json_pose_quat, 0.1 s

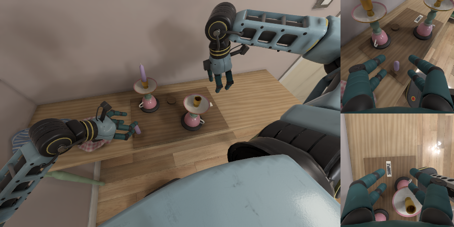R 367 -386 223, -9 -29 -95, -96 29 1, 50, tips 18 -33 131, 19 33 131, -19 33 131, -19 -33 131. L 405 0 150, 28 -68 -68, -92 -38 0, 46, tips 19 31 131, 19 -32 131, -19 -32 131, -19 32 131. Camera 116 -34 567, 50 -26 -83, -46 -89 0
{"right": {"position": [0.367, -0.386, 0.223], "rotation": [0.125, 0.589, -0.793, 0.089], "gripper": 0.050, "thumb": [0.018, -0.033, 0.131], "index": [0.019, 0.033, 0.131], "middle": [-0.019, 0.033, 0.131], "ring": [-0.019, -0.033, 0.131]}, "left": {"position": [0.405, 0.000, 0.150], "rotation": [0.225, 0.762, -0.509, 0.332], "gripper": 0.046, "thumb": [0.019, 0.031, 0.131], "index": [0.019, -0.032, 0.131], "middle": [-0.019, -0.032, 0.131], "ring": [-0.019, 0.032, 0.131]}}

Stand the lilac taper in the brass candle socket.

{"right": {"position": [0.365, -0.424, 0.217], "rotation": [0.153, 0.662, -0.720, 0.139]}, "left": {"position": [0.407, -0.001, 0.142], "rotation": [0.219, 0.765, -0.506, 0.333], "gripper": 0.042, "thumb": [0.019, 0.026, 0.130], "index": [0.019, -0.027, 0.130], "middle": [-0.019, -0.027, 0.130], "ring": [-0.019, 0.027, 0.130]}}
